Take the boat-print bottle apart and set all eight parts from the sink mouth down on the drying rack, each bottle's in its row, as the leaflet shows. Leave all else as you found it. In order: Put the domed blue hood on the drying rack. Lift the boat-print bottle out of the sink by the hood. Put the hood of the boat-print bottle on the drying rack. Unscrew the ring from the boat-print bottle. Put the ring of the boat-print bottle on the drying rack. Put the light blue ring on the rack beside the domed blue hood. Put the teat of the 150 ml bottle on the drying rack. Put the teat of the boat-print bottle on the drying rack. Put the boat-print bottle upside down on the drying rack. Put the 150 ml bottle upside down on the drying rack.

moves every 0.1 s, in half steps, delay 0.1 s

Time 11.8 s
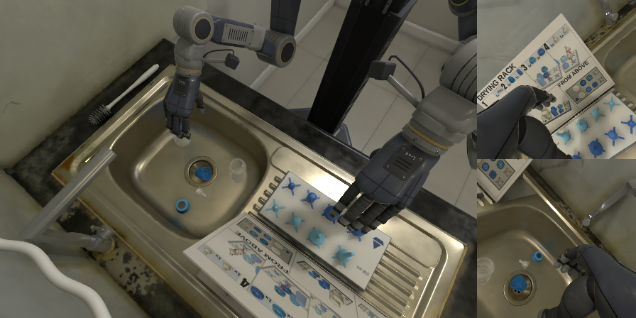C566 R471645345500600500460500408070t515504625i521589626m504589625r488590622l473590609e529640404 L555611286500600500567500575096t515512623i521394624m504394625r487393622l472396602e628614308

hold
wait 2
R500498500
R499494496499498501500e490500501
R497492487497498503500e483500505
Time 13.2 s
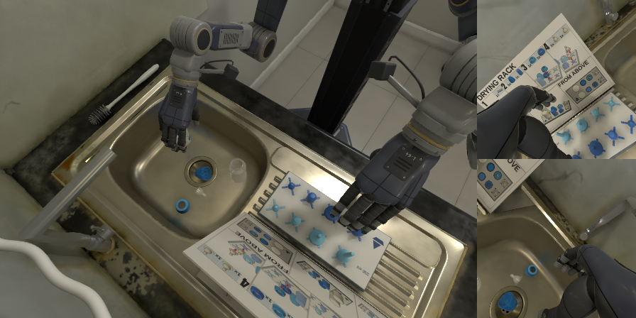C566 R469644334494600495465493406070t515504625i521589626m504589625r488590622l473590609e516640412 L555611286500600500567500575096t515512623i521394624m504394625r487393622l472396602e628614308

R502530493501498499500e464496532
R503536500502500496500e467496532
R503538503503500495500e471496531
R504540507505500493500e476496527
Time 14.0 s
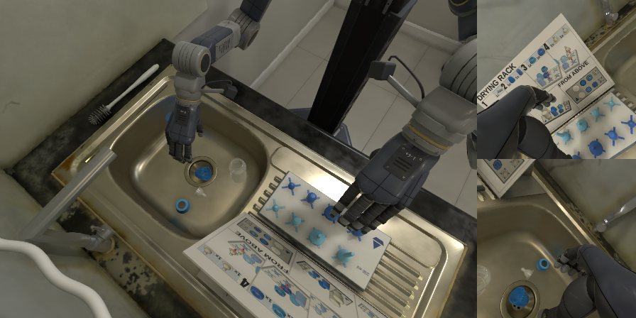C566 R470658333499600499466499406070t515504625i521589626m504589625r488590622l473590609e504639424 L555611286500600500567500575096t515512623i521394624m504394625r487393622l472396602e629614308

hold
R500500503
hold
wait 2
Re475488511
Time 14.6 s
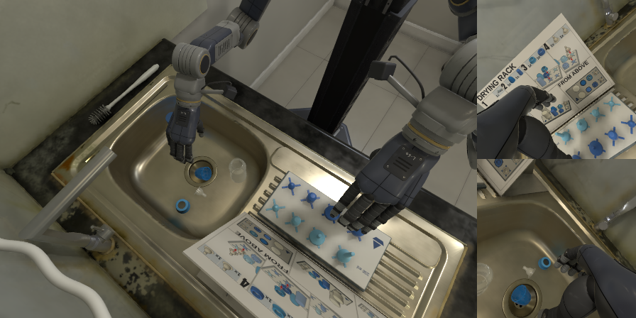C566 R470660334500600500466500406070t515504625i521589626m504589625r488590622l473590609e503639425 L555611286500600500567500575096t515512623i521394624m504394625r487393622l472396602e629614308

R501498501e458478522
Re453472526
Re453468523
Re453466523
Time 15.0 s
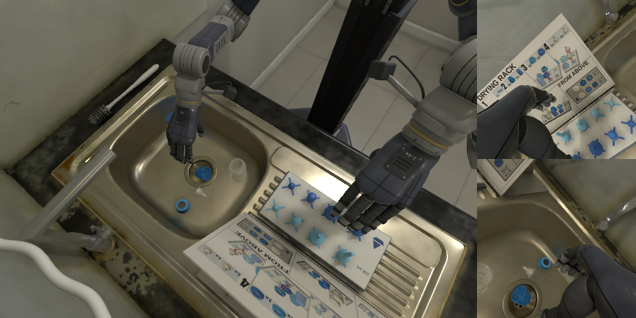C566 R470659334500600500466500406070t515504625i521589626m504589625r488590622l473590609e496635429 L555611286500600500567500575096t515512623i521394624m504394625r487393622l472396602e628614308

Re453462520
Re453456520
Re454450517
Re454446514
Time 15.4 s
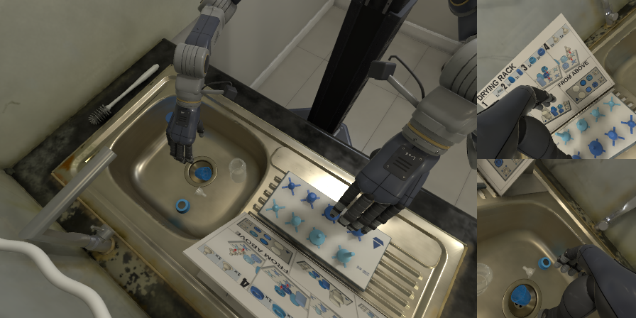C566 R470659334500600500466500406070t515504625i521589626m504589625r488590622l473590609e486627434 L555611286500600500567500575096t515512623i521394624m504394625r487393622l472396602e628614308

Re457442512
Re460438506
Re463436503
Re474452501
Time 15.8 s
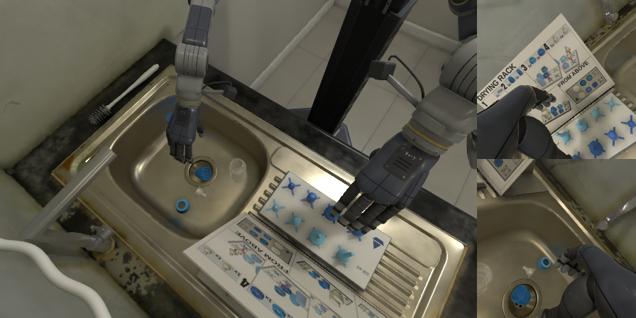C566 R470660334500600500466500406070t515504625i521589626m504589625r488590622l473590609e477615437 L555611286500600500567500575096t515512623i521394624m504394625r487393622l472396602e629614308

hold
hold
hold
hold
Rt500497500i499504500m500490497r500496500l500501500
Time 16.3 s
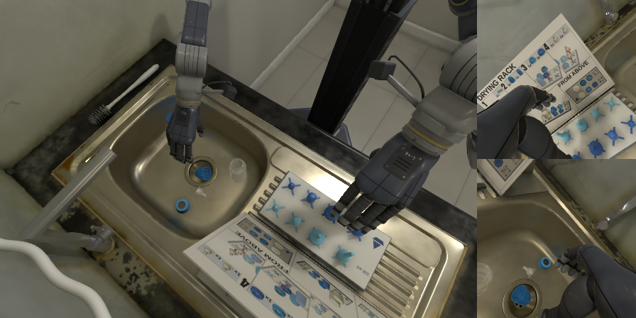C566 R470659334500600500466500406070t515504625i521589626m504589625r488590622l473590609e474609438 L555611286500600500567500575096t515512623i521394624m504394625r487393622l472396602e629614308

Rt500492500i497510500m500473486r500477493l501488502
Rt500487499i495514499m501459465r501455472l505462494
Rt500487498i496511498m502469459r502459454l507449469
Ri497506498m502484470r501478455l504467454
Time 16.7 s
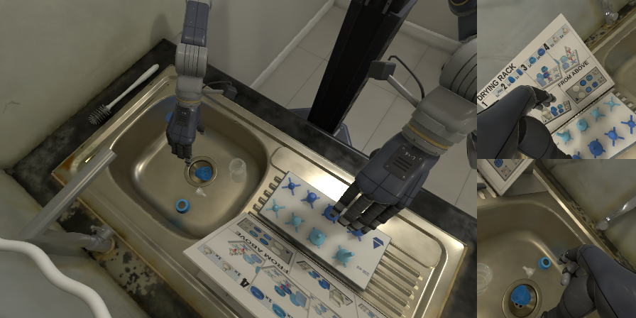C566 R470659334500600500466500406069t515496625i518600625m505559608r489562612l475572611e474609437 L555611286500600500567500575096t515512623i521394624m504394625r487393622l472396602e629614308

Rm501496487r501494476l500490463
Rm500498493r501499491l500502481
Rm500500495l501500495
R501508501501500501500t500506501i500494501r500501498l501500496
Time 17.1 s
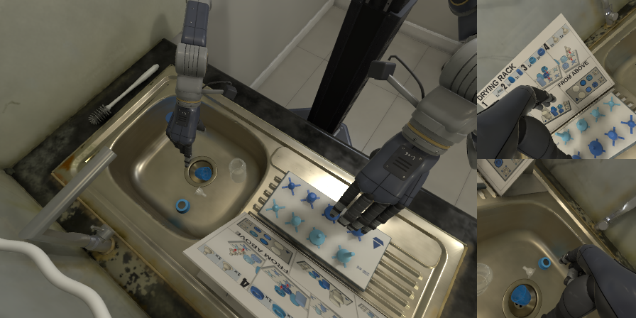C566 R470659334500600500466500406070t515488623i515603624m506543578r490540568l478539563e474609437 L555611286500600500567500575096t515512623i521394624m504394625r487393622l472396602e629614308

R503528500502500506500t500512501i500488501
R503546497502500509500t500513501i500489500
R504554496502500511500t500513500
R502554496503500513500t500512500i500492499e510514481
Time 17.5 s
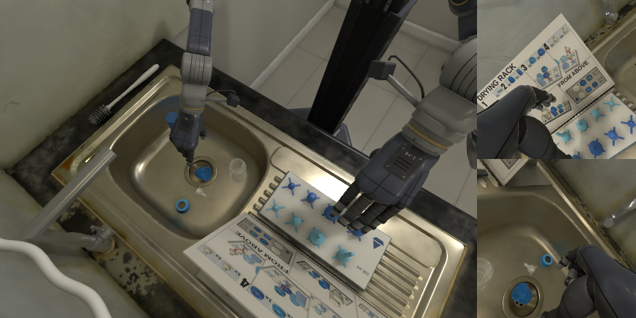C566 R470667333495600502466500406051t515501624i515590626m506544574r490540566l479539560e475611436 L555611286500600500567500575096t515512623i521394624m504394625r487393622l472396602e629614308

R503552497505500512500t500509500i500493500r500500499
R502550496504500510500t500502500i500498500r500499500
R504552496502500511500t500505500i500494500r500500499
R504552496502500511500t501518498i502482498m500500497r500500498l500501498
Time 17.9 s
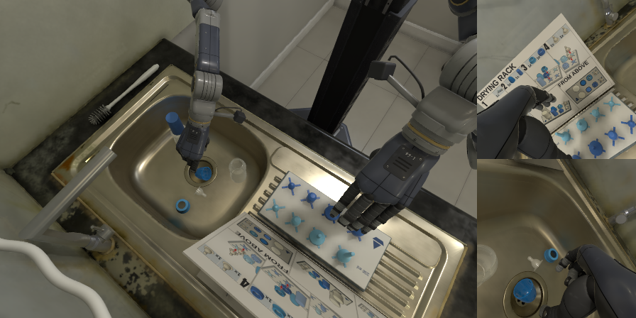C566 R470678332487599505466500406039t515510624i515584625m506544574r490540566l479539559e477615433 L555611286500600500567500575096t515512623i521394624m504394625r487393622l472396602e629614308

R504552496504500510500t500502500i500497500m500499500r500501500l500501500
R503552497504500510500t499495500i499506500m500500501r500500501l500500501e516516475
R503554497503500513500t499490501e516516475
R503544497502500511500e515516478
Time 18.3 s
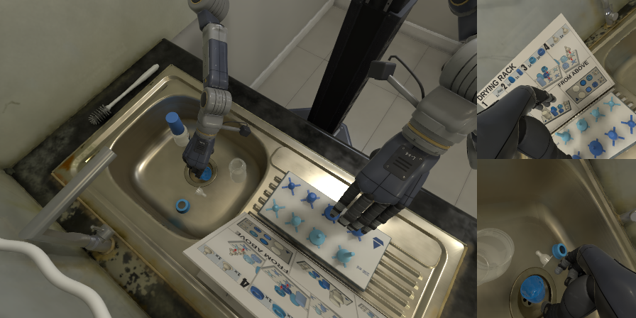C566 R470689331480598507466500406030t515515624i515579625m506543574r490541566l479539559e481619429 L555611286500600500567500575096t515512623i521394624m504394625r487393622l472396602e629614308

R503522500
hold
hold
hold
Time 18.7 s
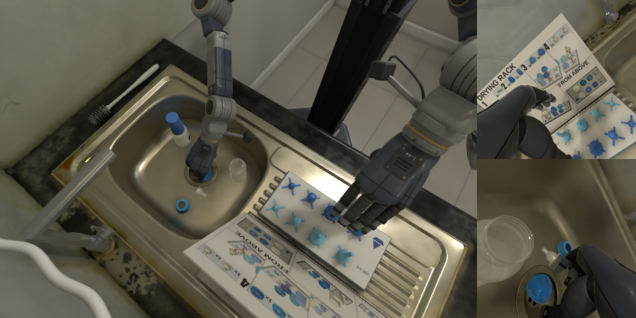C566 R470695331475597508466500406038t515510625i515583625m506544574r490540566l479539560e483621426 L555611286500600500567500575096t515512623i521394624m504394625r487393622l472396602e628614308

hold
hold
hold
R500498500
R501498499
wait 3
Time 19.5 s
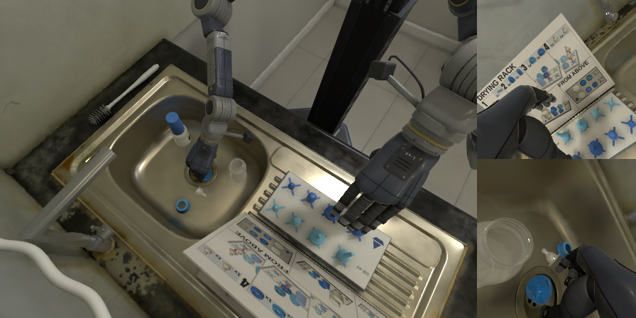C566 R470695330475597508466500406038t515510625i515583625m506544574r490540566l479539560e483621426 L555611286500600500567500575096t515512623i521394624m504394625r487393622l472396602e628614308

R500500503
R500504503
R501510504
R503512503
R500510503
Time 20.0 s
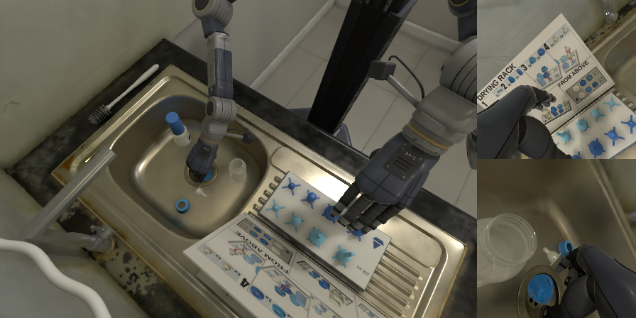C566 R470696331476597508466500406038t515510625i515583625m506544574r490540566l479539560e484622426 L555611286500600500567500575096t515512623i521394624m504394625r487393622l472396602e628614308

R500510503
R501510504
R503510503
R500510503500498500500
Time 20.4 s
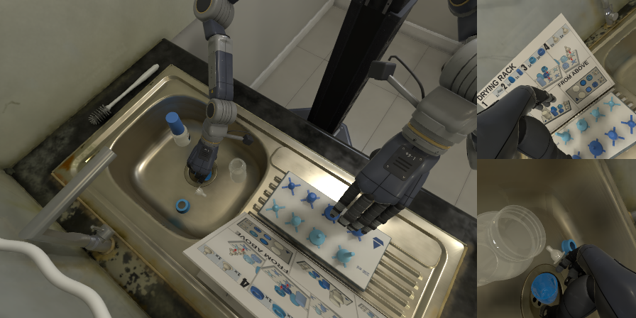C566 R470699331475597508466500406038t515510625i515583625m506544574r490540566l479539560e485623426 L555611286500600500567500575096t515512623i521394624m504394625r487393622l472396602e628614308

R500510503
R501510504
R501510504
R500510503
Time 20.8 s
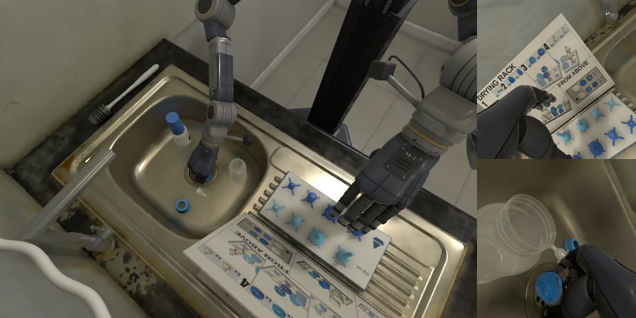C566 R470701331475597508467500405038t515510625i515583625m506544574r490540566l479539560e485624426 L555611286500600500567500575096t515512623i521394624m504394625r487393622l472396602e628614308

R500508503
hold
R501498501
hold
hold
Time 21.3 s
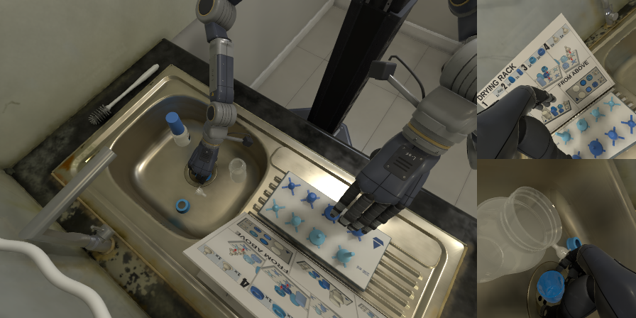C566 R470703331475597508467500406038t515510625i515583625m506544574r490540566l479539560e486624425 L555611286500600500567500575096t515512623i521394624m504394625r487393622l472396602e628614308

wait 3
Rt500506500i500495501
hold
Ri500495500
R500500503t500504500i500494500
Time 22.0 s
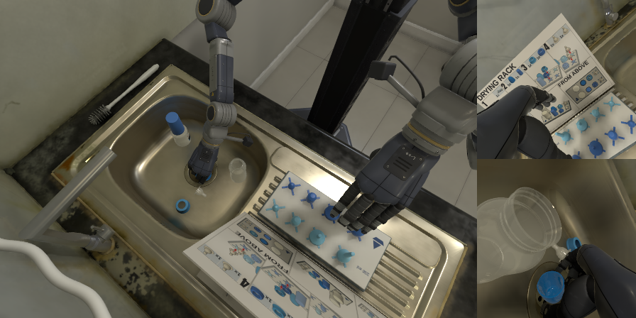C566 R470702331475597508467500405032t515514625i515579626m506544574r490540566l479539560e486624425 L555611286500600500567500575096t515512623i521394624m504394625r487393622l472396602e628614308

Rt500504500i500494500
Rt500504500i500494500
Rt501502499i501496499
Rt501507498i501492498m500500498r500500498l500500499
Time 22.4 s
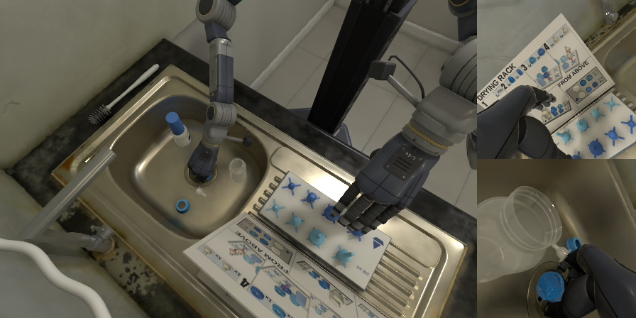C566 R470703331475597508467500405027t515517625i515575626m506544574r490540566l479539560e486624426 L555611286500600500567500575096t515512623i521394624m504394625r487393622l472396602e628614308

Rt501512498i501487497m500500497r500500497l501500497
Rt501514498i501487498m500500497r500500497
Rm500500497r500500497l501501497
Rm500500497r500500497
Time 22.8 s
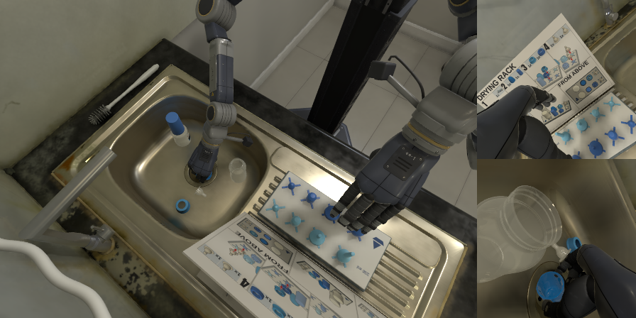C566 R470703331475597508467500405025t515518624i515573625m506544571r490540563l479539557e486624426 L555611286500600500567500575096t515512623i521394624m504394625r487393622l472396602e628614308

Ri502487497m500500497r500500497l500500498
Rm500500497r500500497l500500498
hold
Rm500500497r500501497l500501498
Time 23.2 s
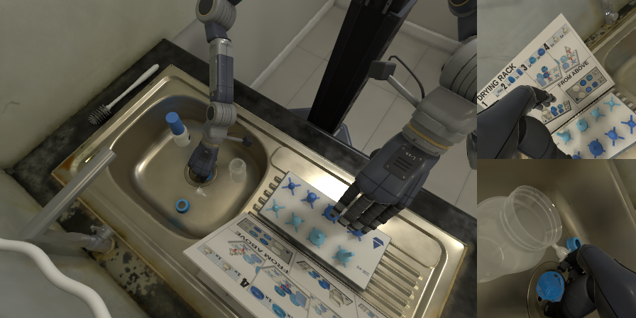C566 R470703331475597508467500405025t515518624i515573625m506544567r490540560l479540554e486624426 L555611286500600500567500575096t515512623i521394624m504394625r487393622l472396602e628614308

R501494501
R503490500m500500497l500501498
R503488500
R504490502m500501498r500501499l500501499
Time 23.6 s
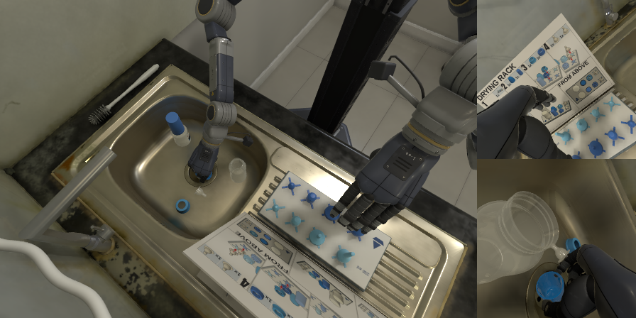C566 R470701331475597508467500405025t515518624i515573625m506544564r490541557l478541552e486624426 L555611286500600500567500575096t515512623i521394624m504394625r487393622l472396602e628614308

R503490503
R501488501
R503482500r499501499
R503476503
